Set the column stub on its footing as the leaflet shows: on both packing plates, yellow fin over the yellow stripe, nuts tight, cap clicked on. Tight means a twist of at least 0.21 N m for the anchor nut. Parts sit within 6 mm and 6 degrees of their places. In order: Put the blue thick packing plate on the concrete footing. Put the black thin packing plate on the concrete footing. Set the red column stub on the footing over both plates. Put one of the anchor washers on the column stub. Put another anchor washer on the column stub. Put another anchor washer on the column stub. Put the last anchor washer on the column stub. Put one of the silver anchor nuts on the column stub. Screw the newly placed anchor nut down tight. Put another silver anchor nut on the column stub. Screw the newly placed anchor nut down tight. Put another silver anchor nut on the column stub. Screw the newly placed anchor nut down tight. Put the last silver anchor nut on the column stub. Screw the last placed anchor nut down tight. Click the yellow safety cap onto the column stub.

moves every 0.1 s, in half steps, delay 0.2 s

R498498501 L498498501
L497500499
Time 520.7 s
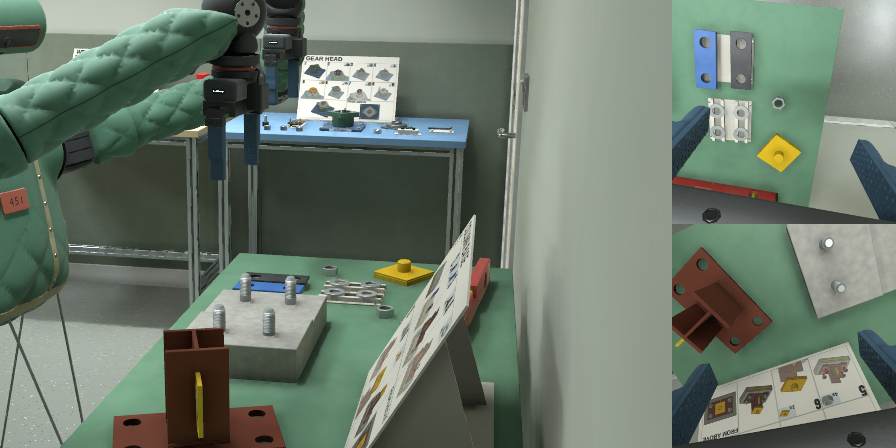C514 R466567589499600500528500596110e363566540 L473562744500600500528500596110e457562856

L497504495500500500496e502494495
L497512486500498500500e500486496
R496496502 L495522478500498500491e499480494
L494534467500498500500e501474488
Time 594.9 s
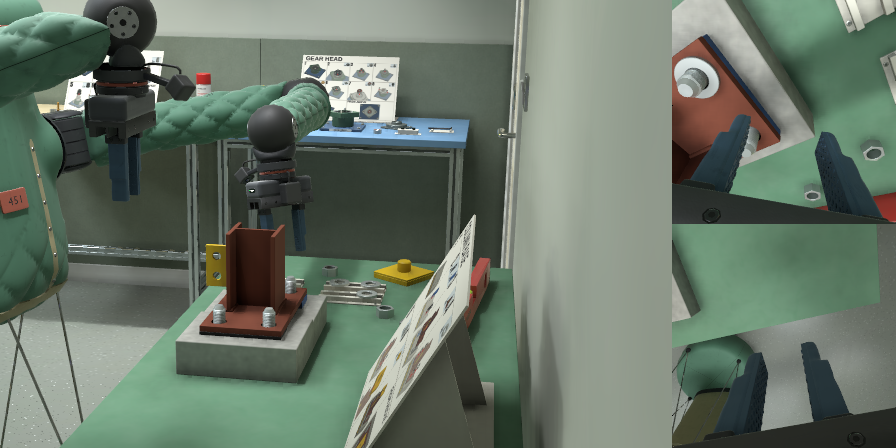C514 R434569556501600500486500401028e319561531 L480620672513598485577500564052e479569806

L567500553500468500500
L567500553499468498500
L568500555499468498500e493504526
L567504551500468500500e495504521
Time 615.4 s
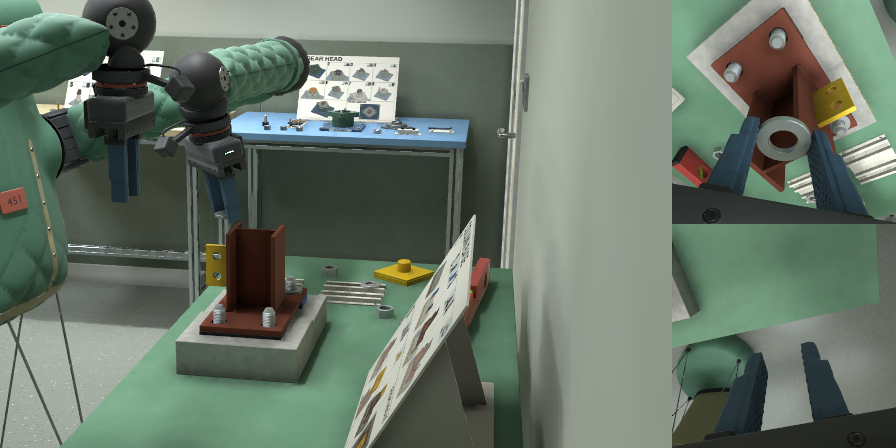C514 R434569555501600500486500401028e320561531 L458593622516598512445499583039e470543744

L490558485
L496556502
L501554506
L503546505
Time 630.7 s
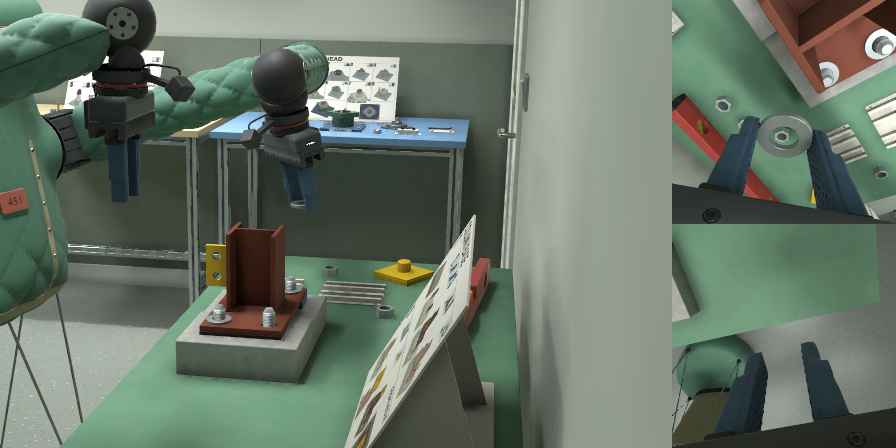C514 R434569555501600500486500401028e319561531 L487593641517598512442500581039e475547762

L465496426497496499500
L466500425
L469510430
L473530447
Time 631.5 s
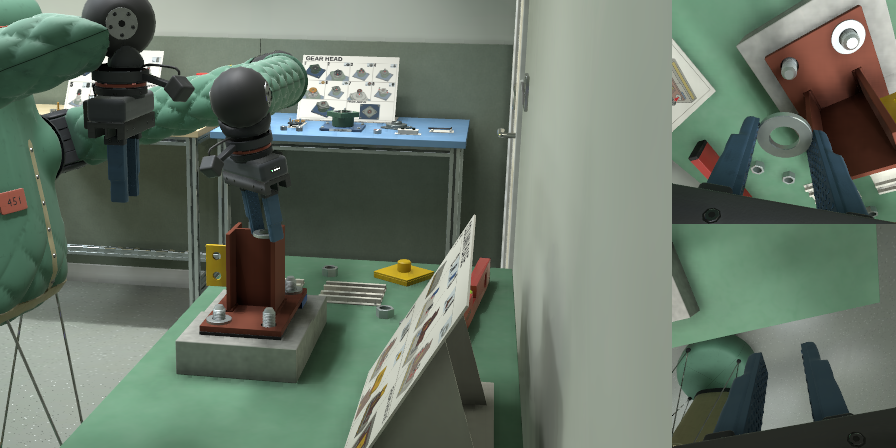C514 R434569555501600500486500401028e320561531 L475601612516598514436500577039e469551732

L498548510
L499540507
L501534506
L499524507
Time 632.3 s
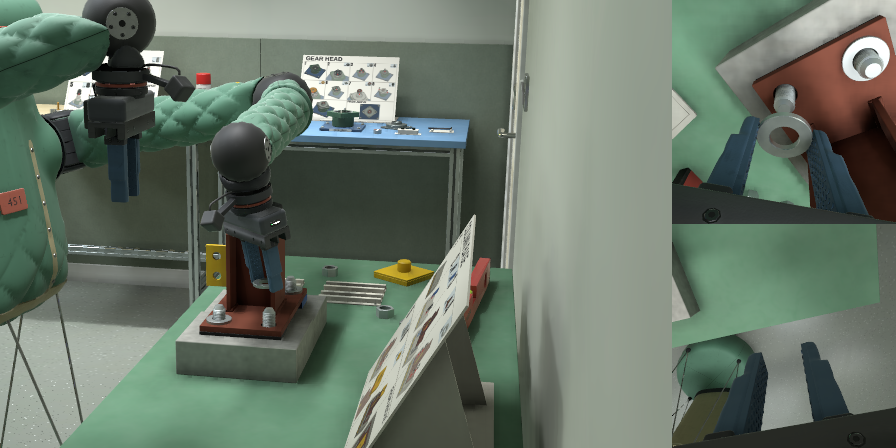C514 R434569555501600500486500401028e320561531 L475618613516598513436500577039e472559734

hold
hold
hold
hold
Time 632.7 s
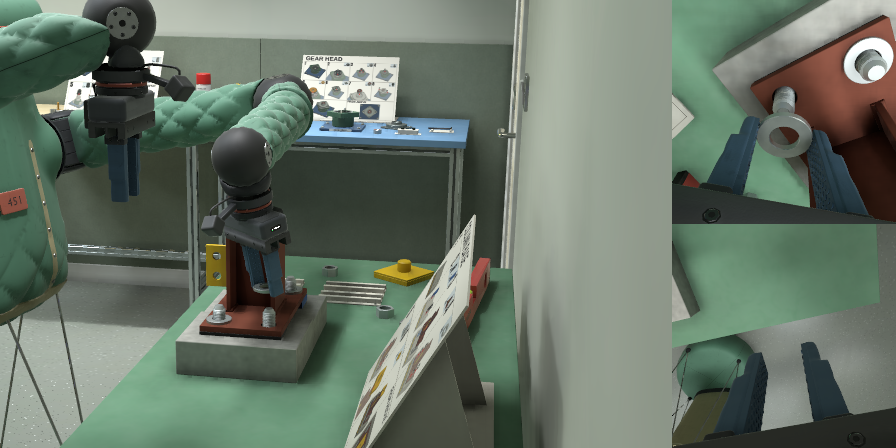C514 R434569555501600500486500401028e320561531 L475619614516598513436500577039e472560734

hold
L499500503
L501502502
L501502502500498500500
L499504503
L499506503
L499508503
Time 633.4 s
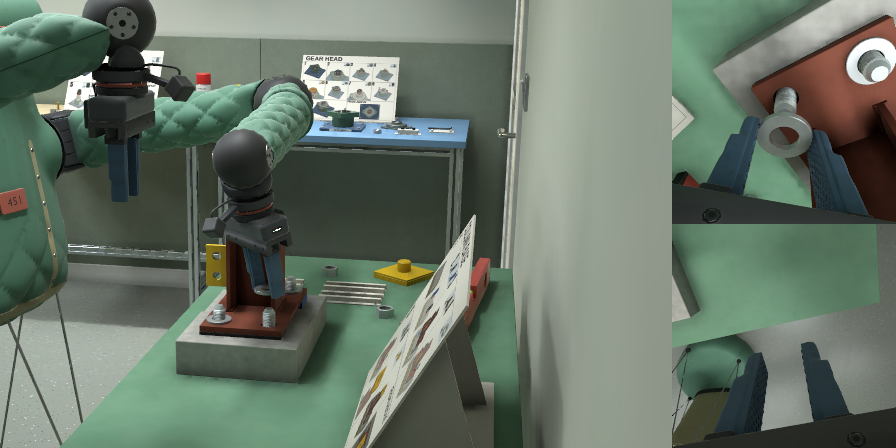C514 R434569555501600500486500401028e320561531 L476620614516598513436500577039e472561734

L499508503
L499508503
L500506504
L500508504
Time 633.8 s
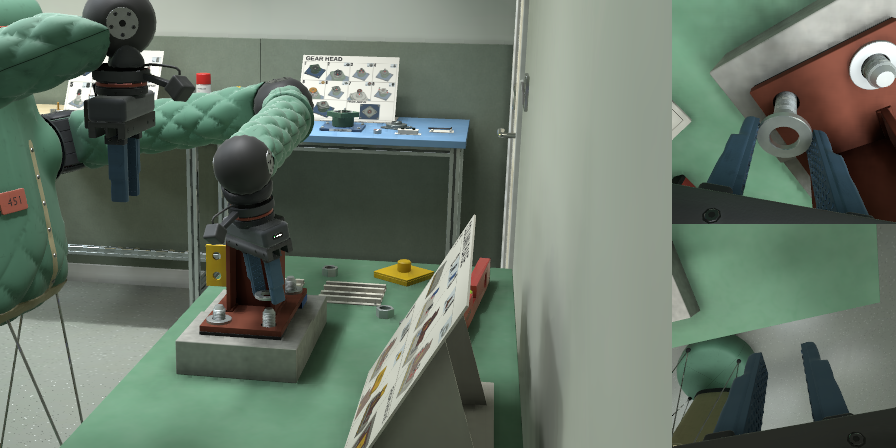C514 R434569555501600500486500401028e320561531 L476622614516598514436500577039e472562734

L499508503500498500500
L498508501
L498508501
L499508503
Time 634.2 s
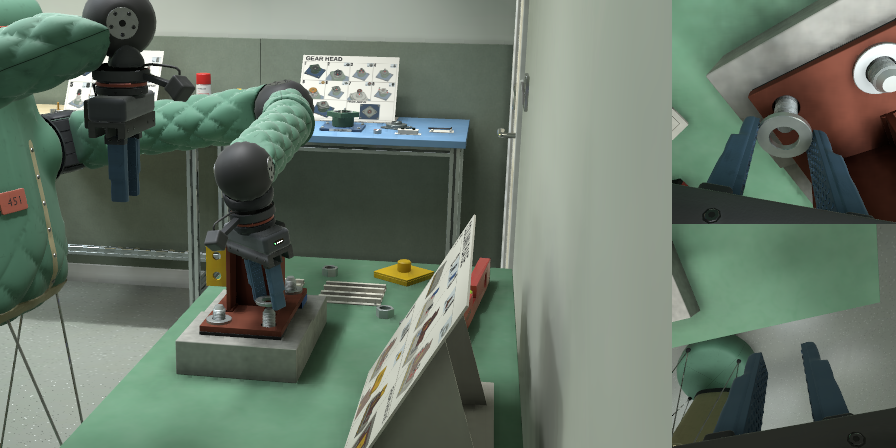C514 R434569555501600500486500401028e320561531 L476625614516598514435500576039e472563734

L497508504
L497508504
L499510503
L499508503
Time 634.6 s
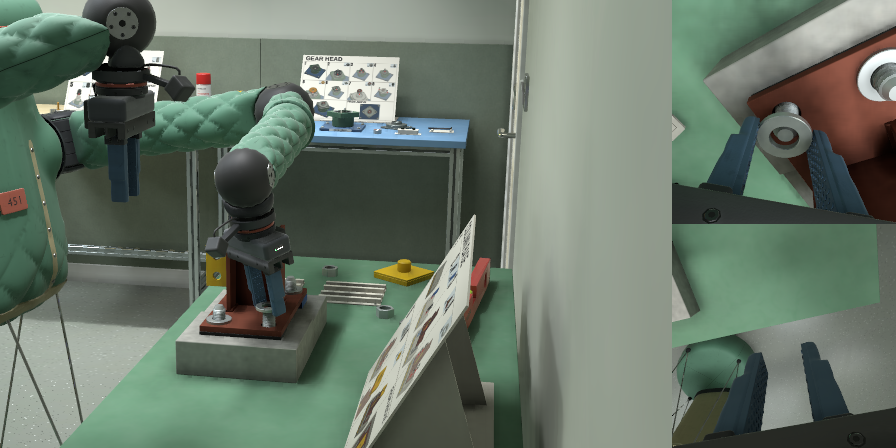C514 R434569555501600500486500401028e320561531 L476627614516598514435500576039e473564734

L496508502
L498504501
L499504503
hold
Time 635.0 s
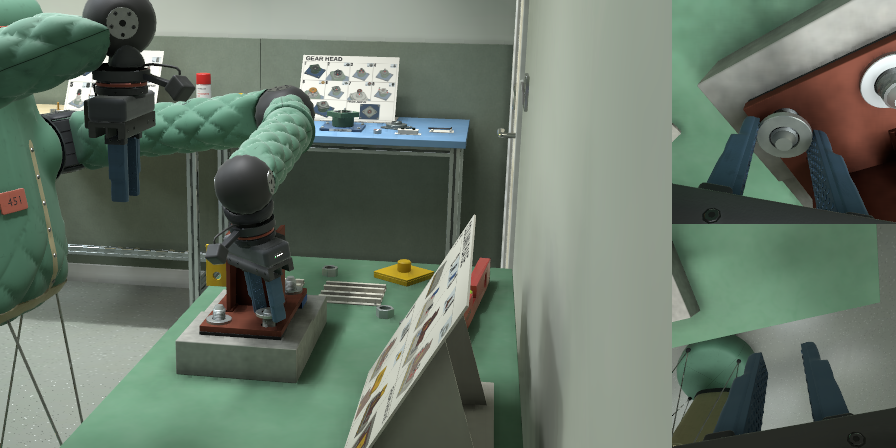C514 R434569555501600500486500401028e320561531 L476630614516598514435500576039e473566733

hold
L499496503
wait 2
L498500501
L498502501500500500514
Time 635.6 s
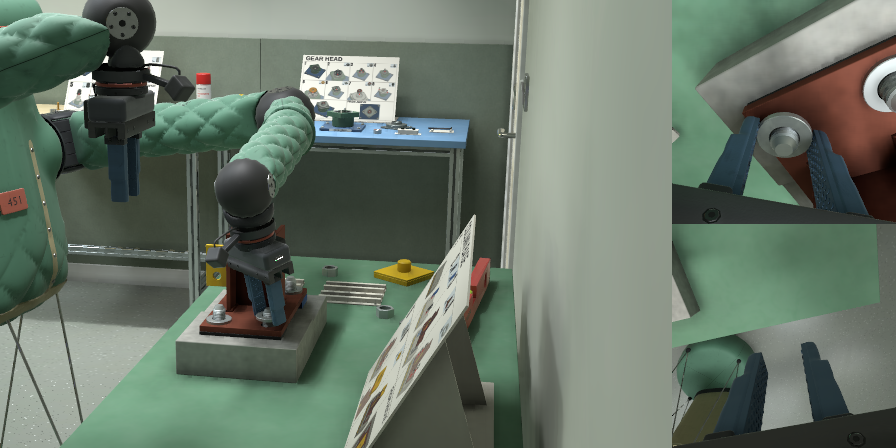C514 R434569555501600500486500401028e320561531 L476631614516598514435500576039e473566734

hold
hold
L497498504
hold
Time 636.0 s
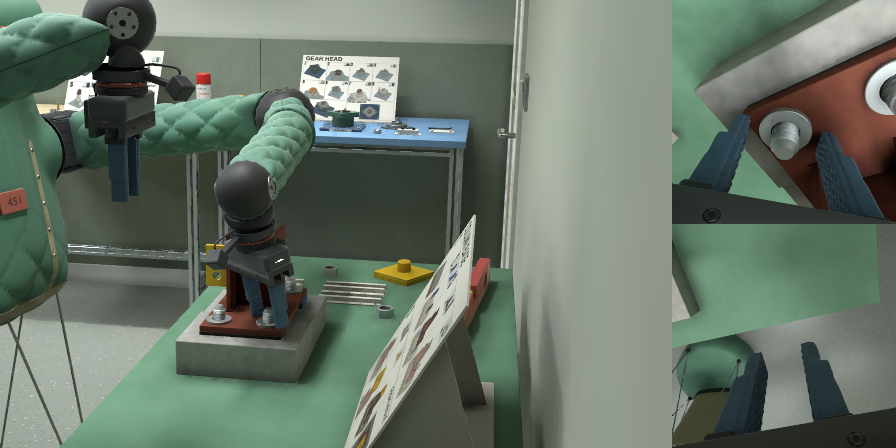C514 R434569555501600500486500401028e320561531 L476632614516598514435499576053e473567733

hold
L499496503
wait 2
L498490501
L498484501
L498472501e492490484
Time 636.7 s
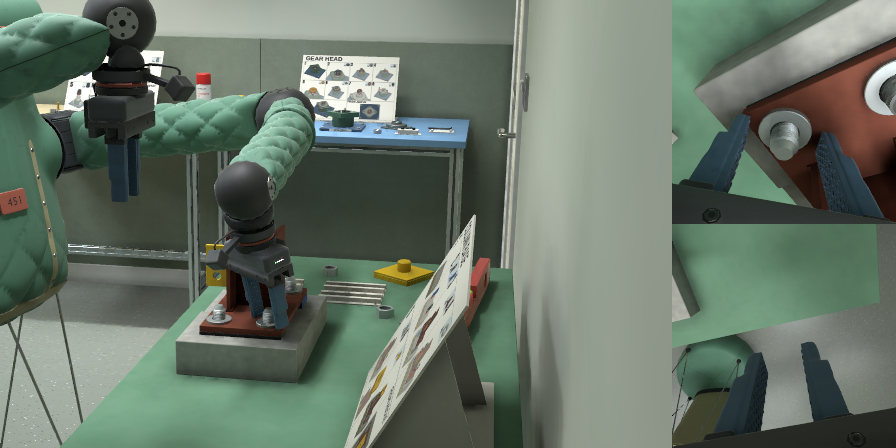C514 R434569555501600500486500401028e320561531 L476632614516598514435500576053e473567733

L500462500
L509450495
L523448493
L547456487
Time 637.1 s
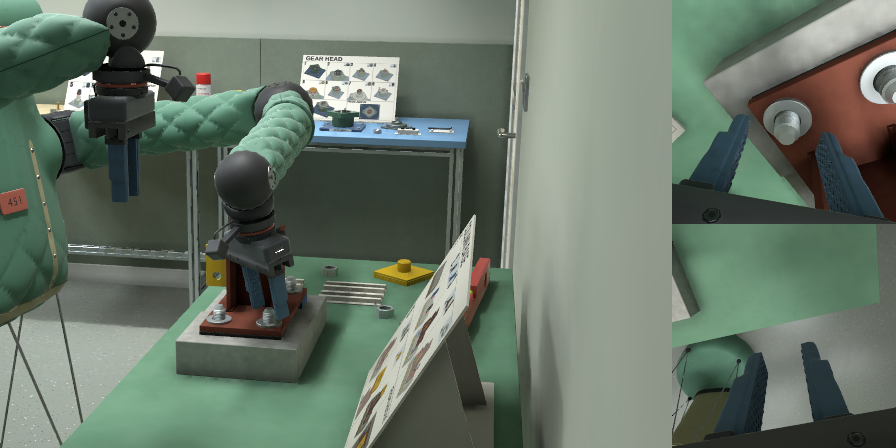C514 R434569555501600500486500401028e320561531 L476627613516598514435500576053e472563733

L569470485500500500497
L580482486502502499500
L582490494501504497500
L578500512500506496500
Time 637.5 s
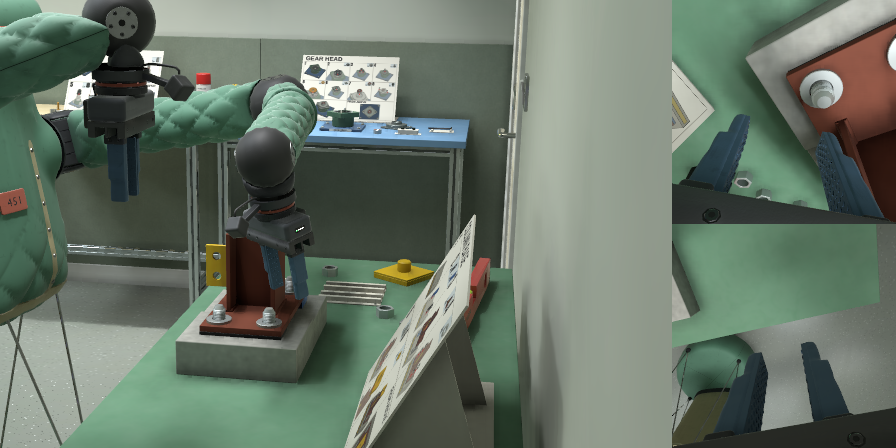C514 R434569555501600500486500401028e320561531 L486618610515598514435499576050e470560730

L573508533500508496500
L568512551502510495500
L561514559502510495500
L558516560503508496500
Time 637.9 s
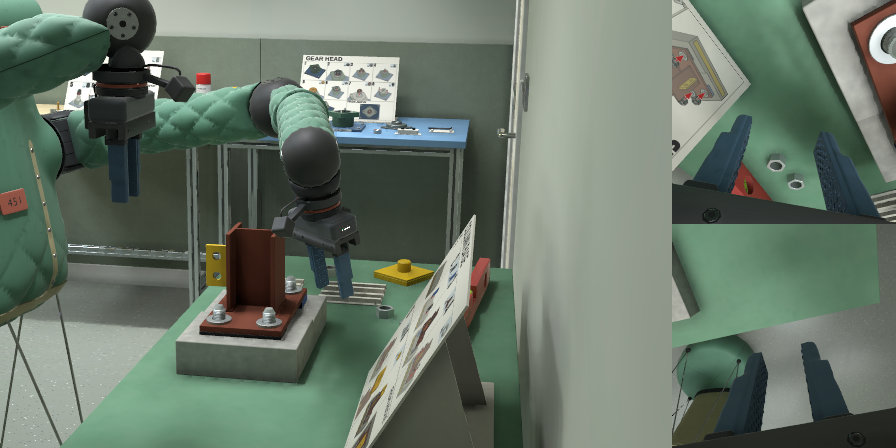C514 R434569555501600500486500401028e320561531 L503618612517597514438499579050e471561730

L558518560503508496500
L555518560503508496500
L555520564503508496500
L550526562501508497500
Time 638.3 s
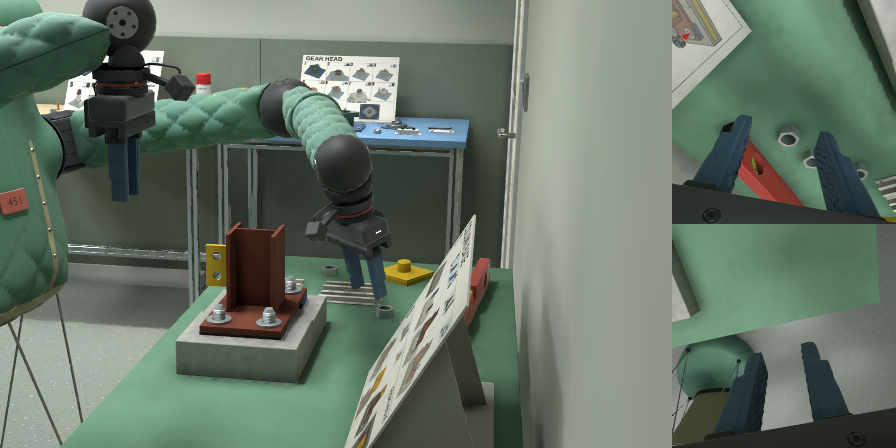C514 R434569555501600500486500401028e319561531 L516622624521597515444499583050e475563740

L547536557500508496500
L536546544503508496500
L524550530503508496500
L514544520501506497500
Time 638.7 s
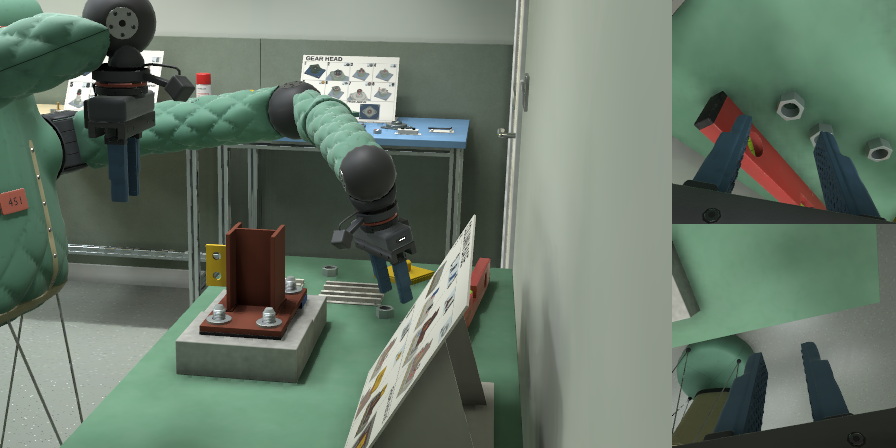C514 R434569555501600500486500401028e319561531 L528629637524596515449500586050e478566751

L511534512
L505522511
L503512510
L501504506
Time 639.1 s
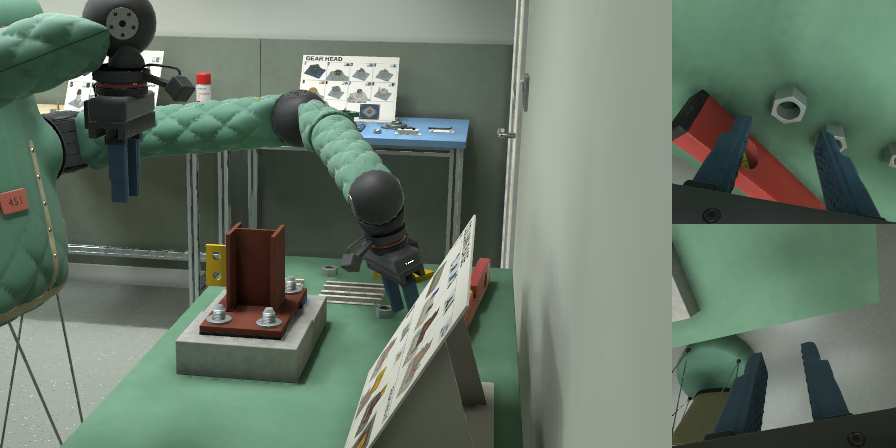C514 R434569555501600500486500401028e319561531 L532639641527595515452500588050e480571755

hold
hold
hold
hold
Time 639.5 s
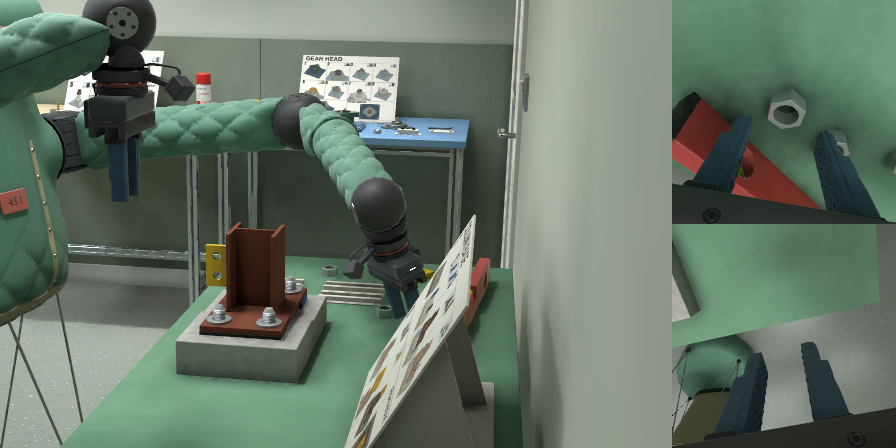C514 R434569555501600500486500401028e319561531 L533641642527595515452500588050e480572755

L497504504500500500495
L498512505500502500492
L498520505
L500524504
L499522503
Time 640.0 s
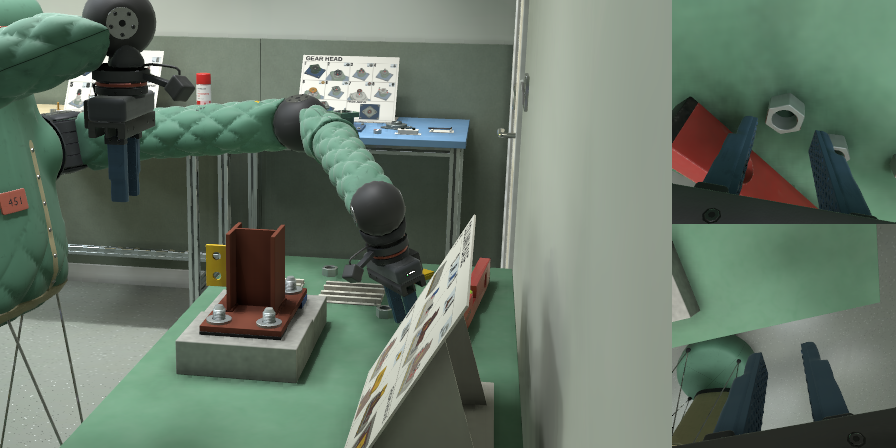C514 R434569555501600500486500401028e319561531 L533643642527595515453500588042e480573756

L499516503
L497508504
hold
hold
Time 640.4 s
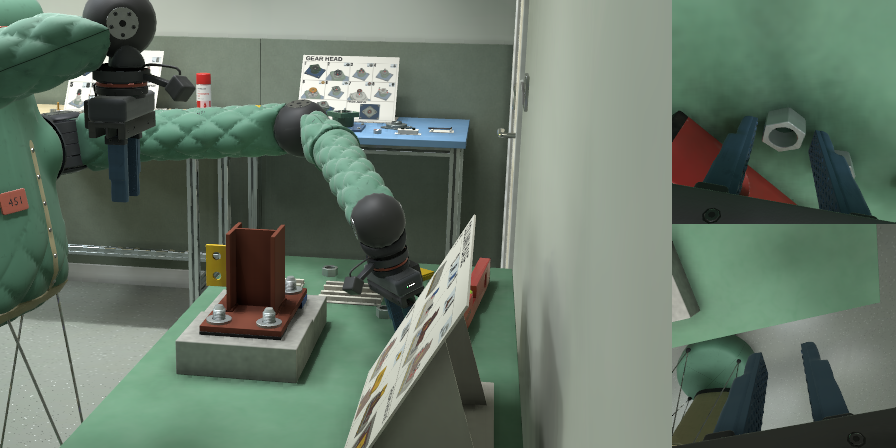C514 R434569555501600500486500401028e319561531 L533648642527595515453499588042e480575755

L499496503500500500495
hold
hold
hold
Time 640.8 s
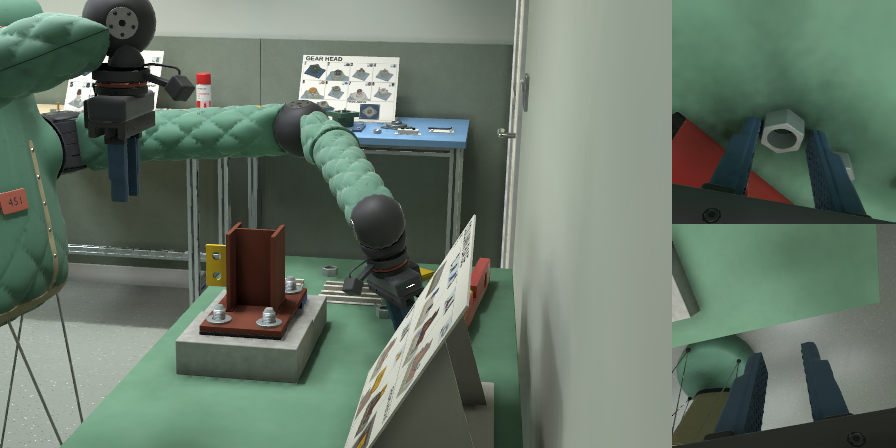C514 R434569555501600500486500401028e319561531 L533648642527595515453499588037e480575756

L499496503499500498463
hold
hold
hold
hold
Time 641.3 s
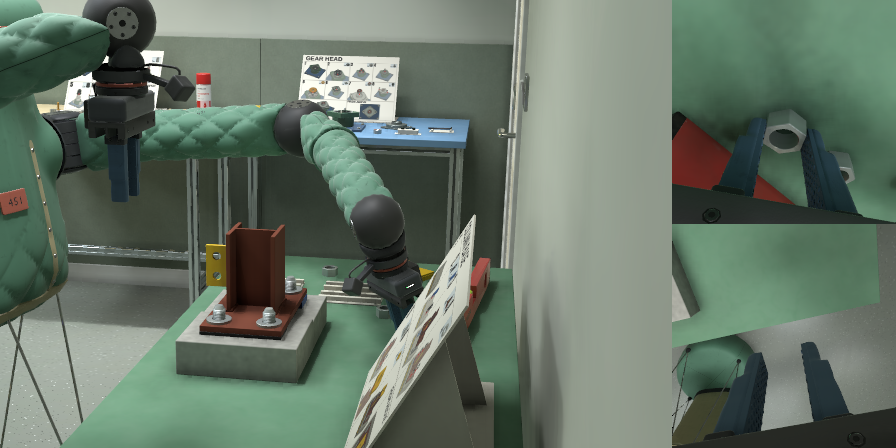C514 R434569555501600500486500401028e319561531 L533648642527595515453500588029e480575756

hold
L498496501
L498494501
hold
L496494502
L496490502
L499482503
L500476504
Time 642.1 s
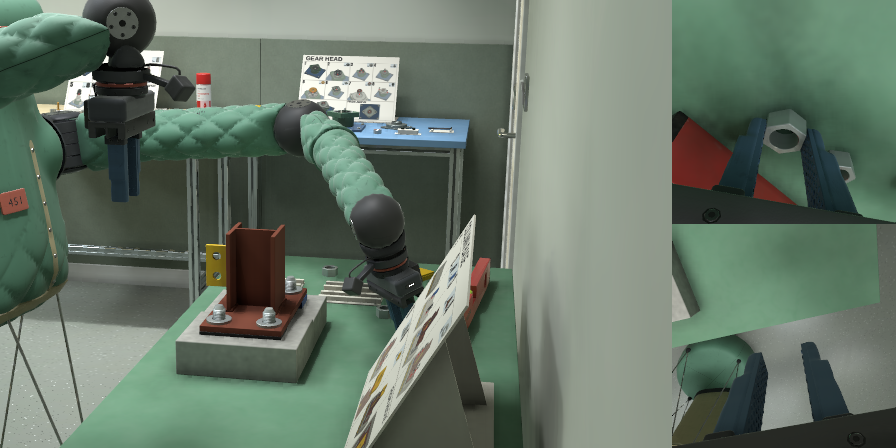C514 R434569555501600500486500401028e319561531 L533648642527595515453500588029e480575756

L500472504500498500500
L497468504500494500500
L496462500500488500500
L492456497500482500500
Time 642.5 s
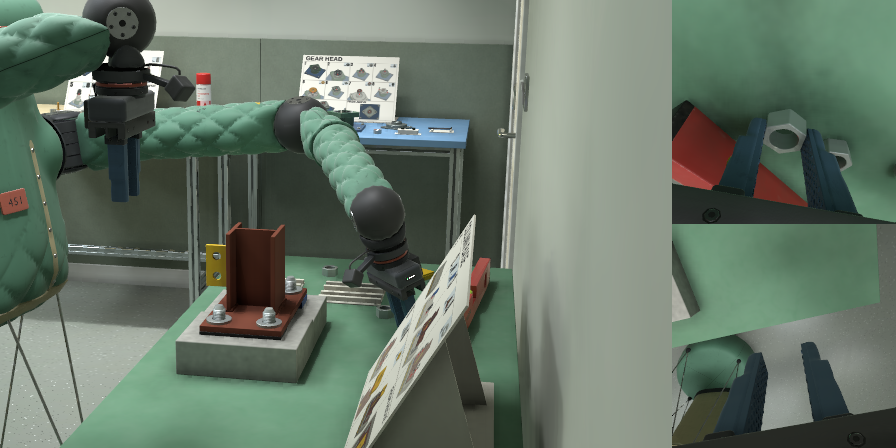C514 R434569555501600500486500401028e319561531 L533644642527595515453500588029e480573756

L486452494500476500500
L477454489500470500500
L470458486500466500500
L465460484500464500500
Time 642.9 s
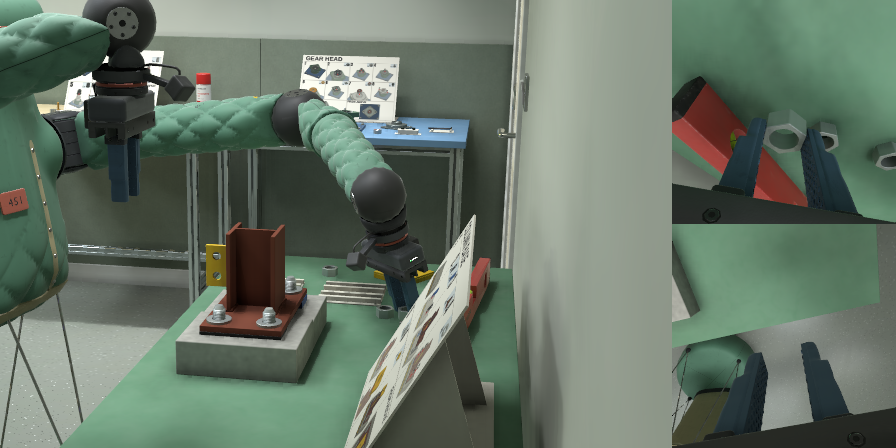C514 R434569555501600500486500401028e319561531 L531635641524595519439500580029e479568752

L462464483500462500500
L460466482500462500500
L461466481500464500500
L461468481500464500500
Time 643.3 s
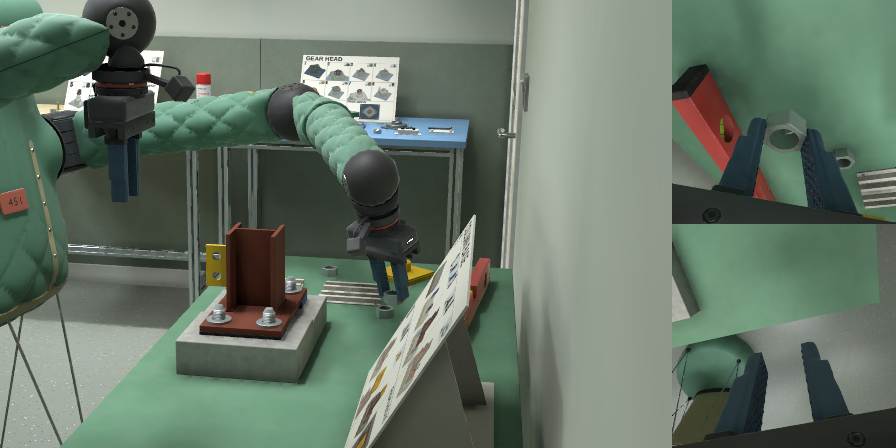C514 R434569555501600500486500401028e319561531 L525628638519595524422500563029e477566747

L461468481500462500500
L461470480500462500500e483496448
L460470478500464500500e477480446
L459472476500464500500e474472444
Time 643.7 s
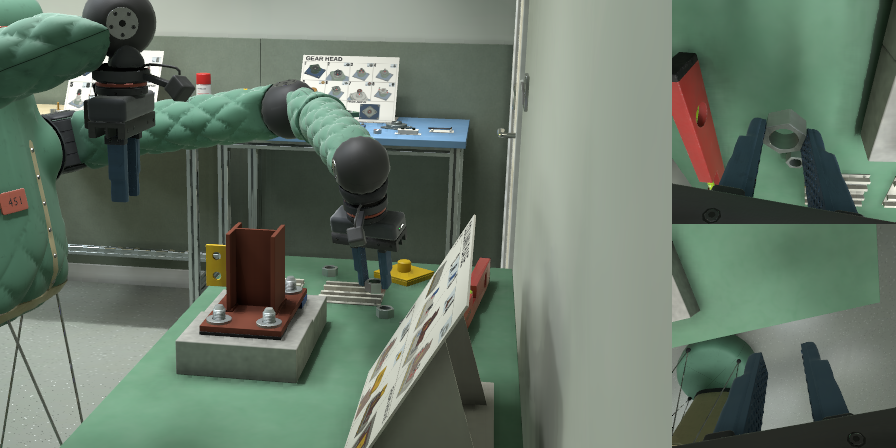C514 R434569555501600500486500401028e319561531 L516621633511595529407500536029e474562739

L459476472500462500500e475488441
L460482466500462500500
L462488465500464500500
L464492464500464500500
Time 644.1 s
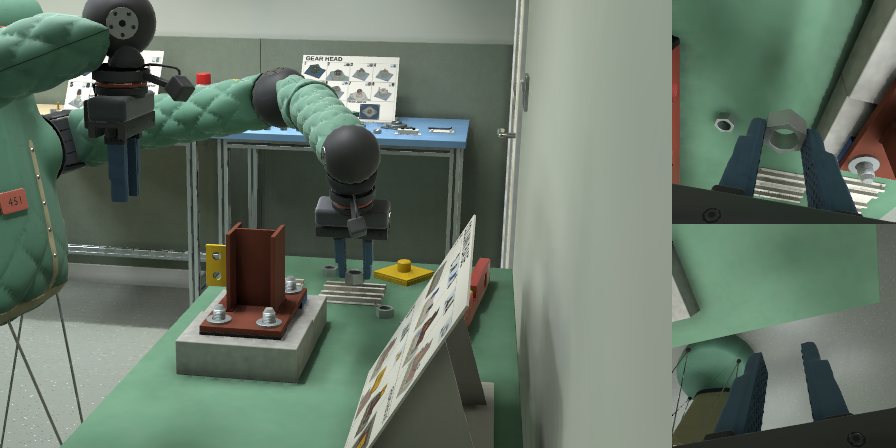C514 R434569555501600500486500401028e319561531 L508616627504595531401500512029e471557733

L465494462500464500500
L464496460500462500500
L462494461500462500500
L463494463500464500500
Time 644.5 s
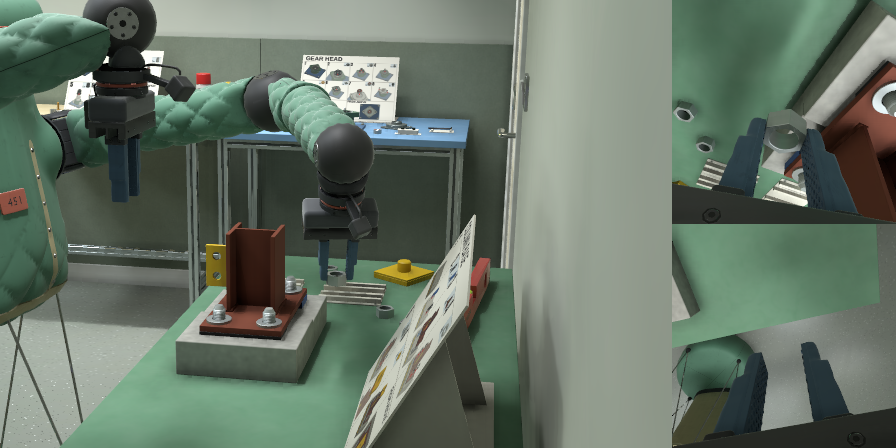C514 R434569555501600500486500401028e320561531 L501615619495595531401500484029e467558725

L460494466499464498500
L454496476497464499500
L452496489498464501500
L451498505500462500500
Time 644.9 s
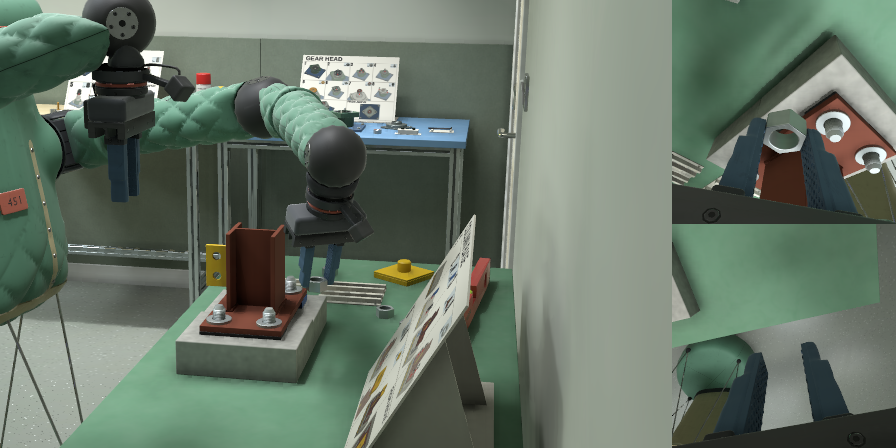C514 R434569555501600500486500401028e320561531 L492615609486595528411500455029e464560717

L454498515500462500500
L460498518500462500500
L467498519498464501500
L473500518499466503500
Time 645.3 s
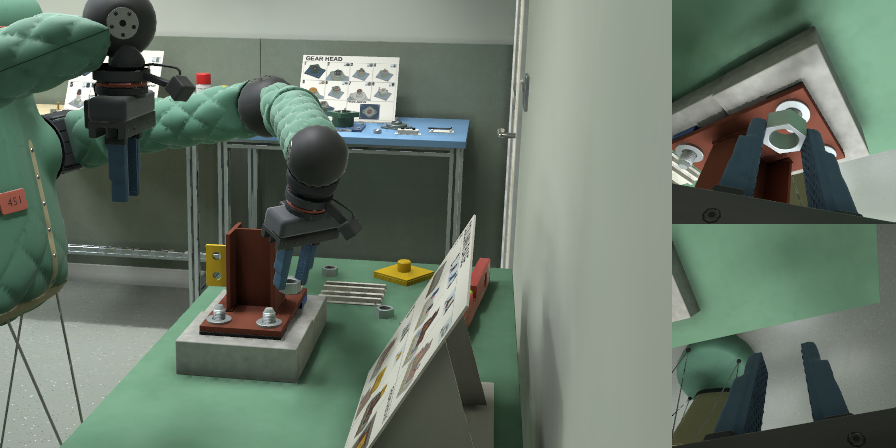C514 R434569555501600500486500401028e320561531 L483615610480595523425501434029e466559721

L479502515501468502500
L483504511500472500500
L488506511500478500500
L493504508500486500500
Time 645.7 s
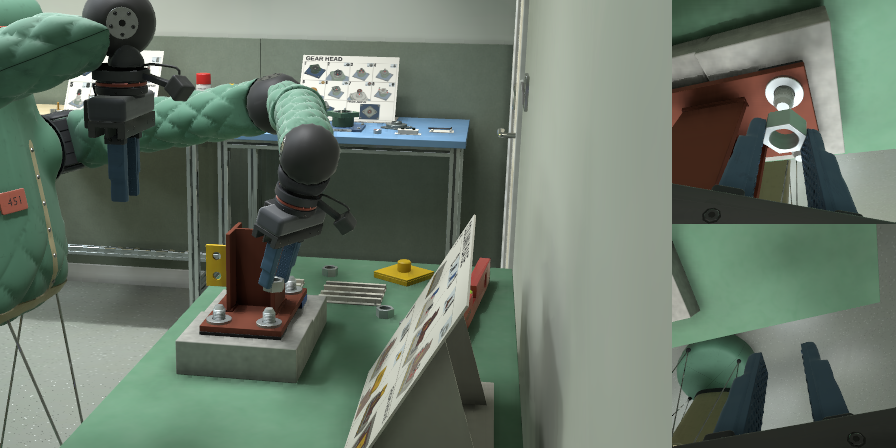C514 R434569555501600500486500401028e320561531 L477616613474595517446500416029e470559730

L496502505500490500500
L497498504
hold
hold
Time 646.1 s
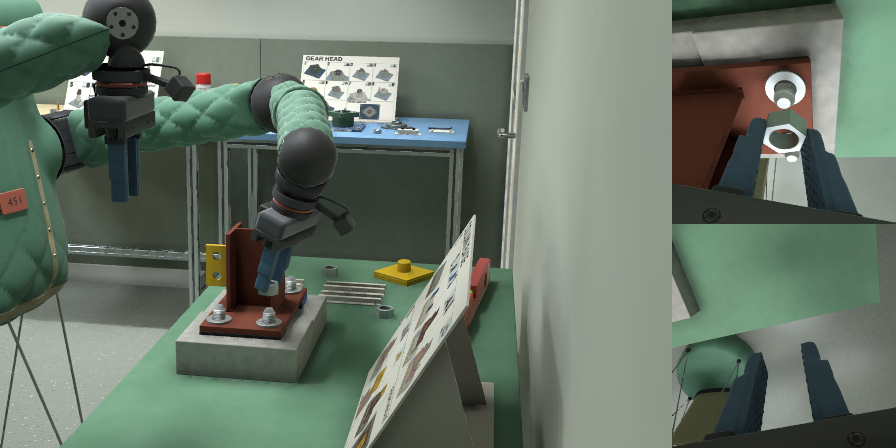C514 R434569555501600500486500401028e319561531 L475617614472595514455500411029e471559731

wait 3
L499498503
hold
L498500505
L498502505e495508482
L500504504
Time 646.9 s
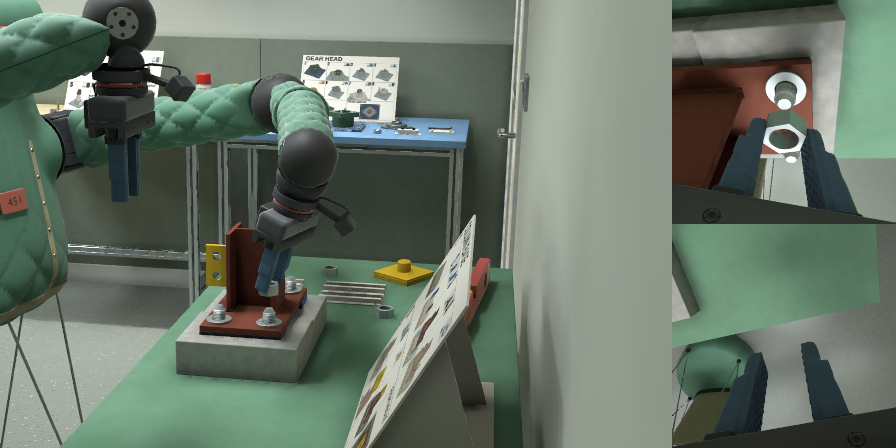C514 R434569555501600500486500401028e320561531 L475618614472595514455500410029e471560732

L501504502497500499500
L502504504
L500504504
L498506505
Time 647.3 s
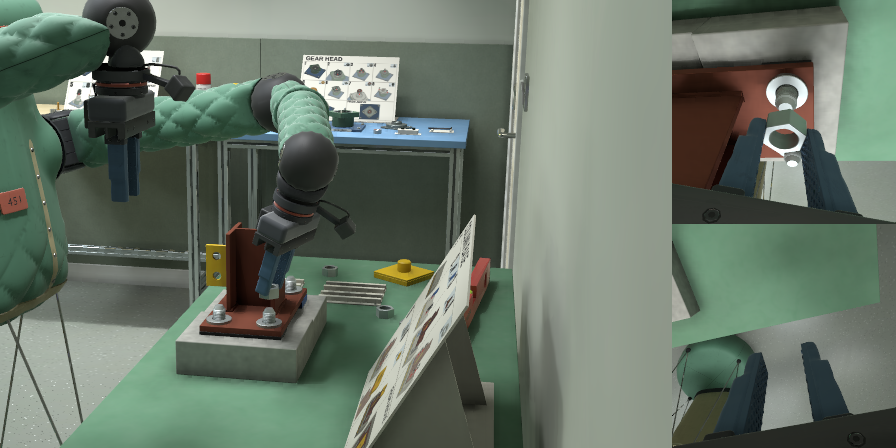C514 R434569555501600500486500401028e320561531 L476619614472595513455500410029e471559732

L497506504
L497506504
L499506503
L499506503
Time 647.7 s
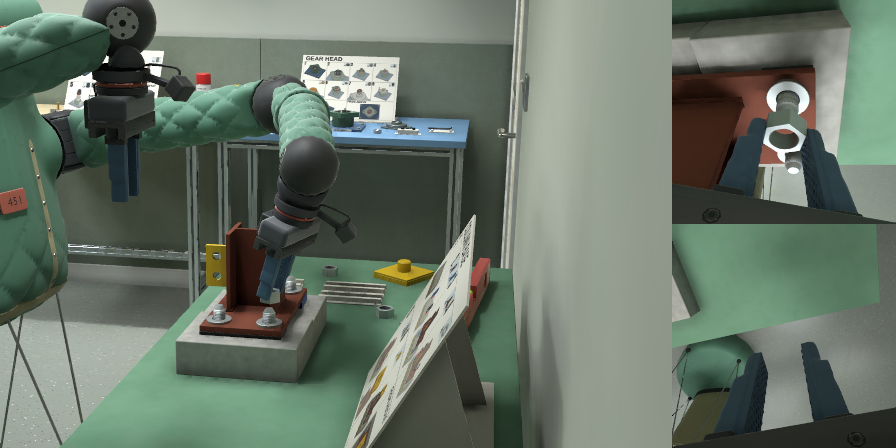C514 R434569555501600500486500401028e319561531 L476621614472595513455499410029e471560733

L499506503
L499506503
L499506503
L499504503
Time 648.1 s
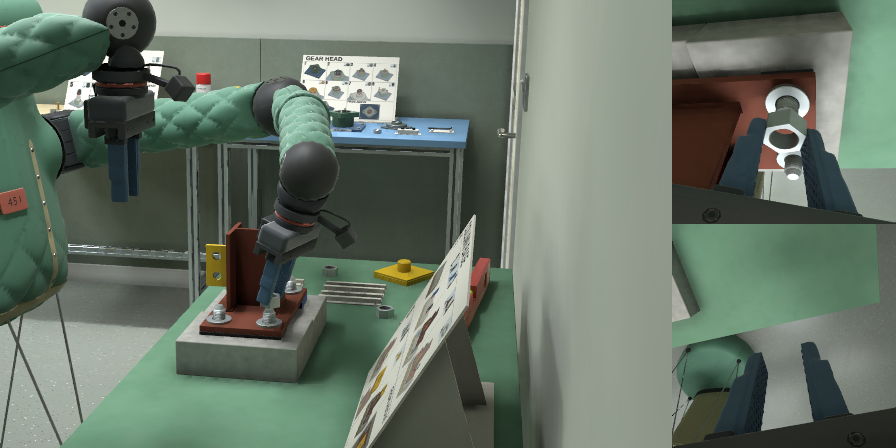C514 R434569555501600500486500401028e319561531 L476623614472595513455499410029e472561733

L497506504
L498506505
L500506504
L502506504
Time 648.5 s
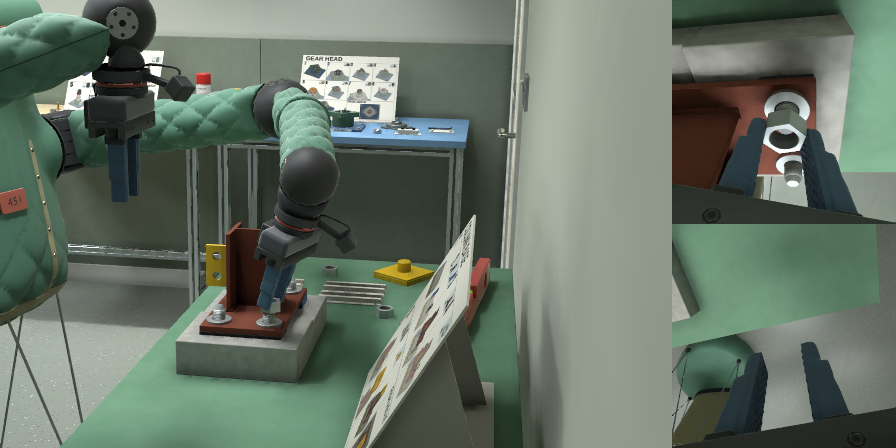C514 R434569555501600500486500401028e319561531 L476625614472595513455499410029e472562733

L502506504
L500496504
hold
hold
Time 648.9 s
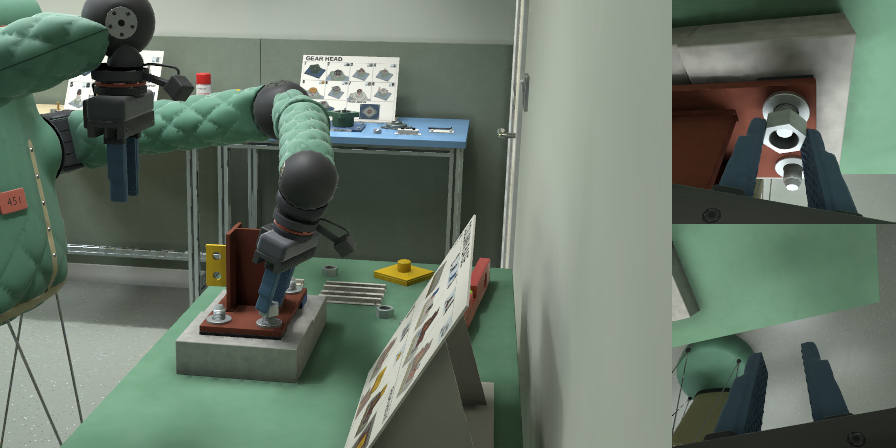C514 R434569555501600500486500401028e320561531 L476626614472595513455499411029e472563733

hold
hold
hold
L502498504
L502498504500502500500
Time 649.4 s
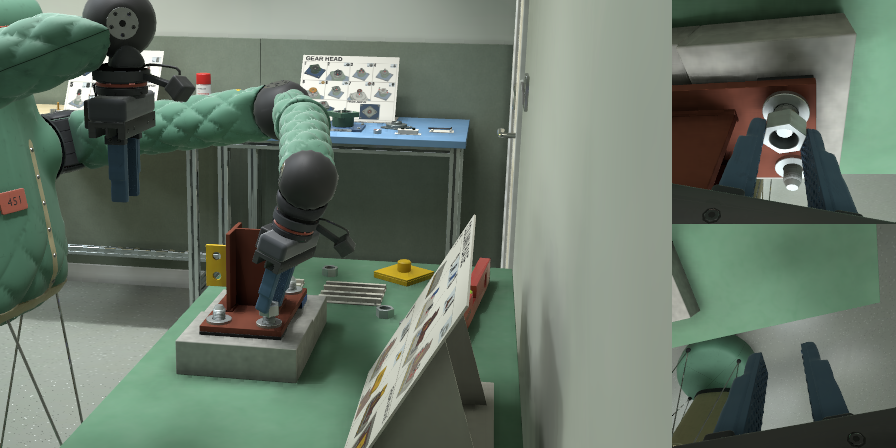C514 R434569555501600500486500401028e320561531 L476626614472595513455499410029e472563733

L502498504500516500500
L502498504500532500500
L502498504499538498500
L502498504499540498500
L504498503500540500500
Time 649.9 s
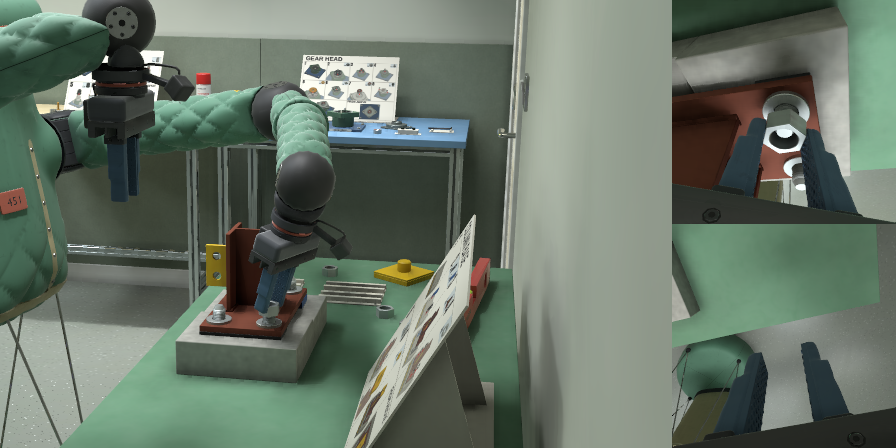C514 R434569555501600500486500401028e320561531 L476626614475595517442499419029e471564731

L503498501499540498500
L504500503499540498500
L504500503499540498500
L504500503499540498500
